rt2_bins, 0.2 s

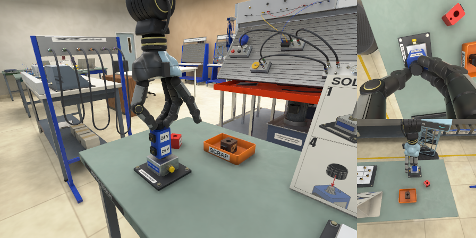R 701 -12 963, 0 0 -100, 99 12 0, 17, tips 0 -22 175, 30 11 177, 0 18 177, -30 98 175. Camera 574 -483 1135, 34 88 -33, 93 -37 -4

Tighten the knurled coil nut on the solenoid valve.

0 126 128 128 128 128 73 252 128 128 128 128 128 128 128 128 128 128 128 128
